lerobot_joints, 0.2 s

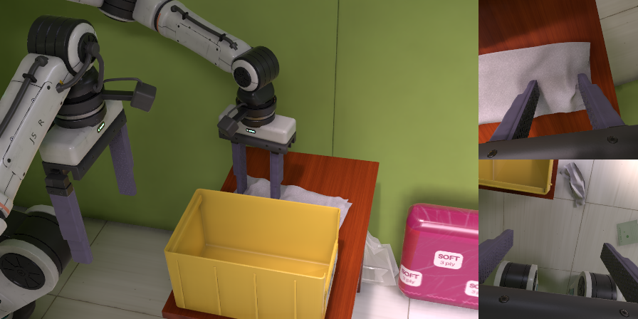R joints 61 3 -65 100 63 -115 84, 371 32 552, 0 0 -100, 0 -100 0, 128. L joints 50 47 -65 75 66 -79 -75, 495 351 366, -2 1 -100, -98 18 2, 57. Torso joints 10. Camera 752 -518 1107, -26 76 -59, 96 28 -6
{"right_j1.pos": 61.0, "right_j2.pos": 3.2, "right_j3.pos": -64.9, "right_j4.pos": 100.2, "right_j5.pos": 62.6, "right_j6.pos": -115.2, "right_j7.pos": 84.2, "right_grip.pos": 100, "left_j1.pos": 50.0, "left_j2.pos": 46.8, "left_j3.pos": -65.0, "left_j4.pos": 74.9, "left_j5.pos": 66.1, "left_j6.pos": -79.1, "left_j7.pos": -75.4, "left_grip.pos": 45, "t1.pos": 10.3}

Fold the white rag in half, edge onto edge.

{"right_j1.pos": 61.0, "right_j2.pos": 3.2, "right_j3.pos": -64.9, "right_j4.pos": 100.2, "right_j5.pos": 62.7, "right_j6.pos": -115.3, "right_j7.pos": 84.2, "right_grip.pos": 100, "left_j1.pos": 51.6, "left_j2.pos": 48.6, "left_j3.pos": -65.1, "left_j4.pos": 77.5, "left_j5.pos": 67.4, "left_j6.pos": -80.5, "left_j7.pos": -70.1, "left_grip.pos": 37, "t1.pos": 9.9}
